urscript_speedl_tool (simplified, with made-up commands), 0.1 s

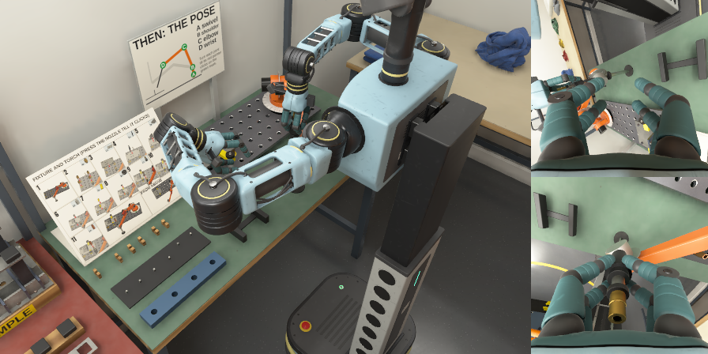R 83 868 1086, 0 100 -1, 44 1 90, 8, tips 19 -13 129, 19 11 129, -19 10 129, -19 -12 129. L -81 857 938, 69 67 28, -60 74 -31, 38, tips 18 27 131, 19 -27 131, -19 -27 131, -19 27 131. Base. Camera 1987, 0 70 71, 100 1 0

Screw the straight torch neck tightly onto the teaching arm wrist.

right: speedl(in_tool([0.000, 0.000, 0.000, 0.01, 0.01, 2.20]), a=5)
right: rq_move(255)
right: set_thumb([0.000, 0.000, 0.000])
right: set_index([0.000, 0.000, 0.000])
right: set_middle([0.000, 0.000, 0.000])
right: set_ring([0.000, 0.000, 0.000])
left: speedl(in_tool([0.000, 0.000, 0.000, 0.00, 0.00, 0.00]), a=5)
left: rq_move(167)
left: set_thumb([0.000, 0.000, 0.000])
left: set_index([0.000, 0.000, 0.000])
left: set_middle([0.000, 0.000, 0.000])
left: set_ring([0.000, 0.000, 0.000])
set_base([0.000, 0.000, 0.00])
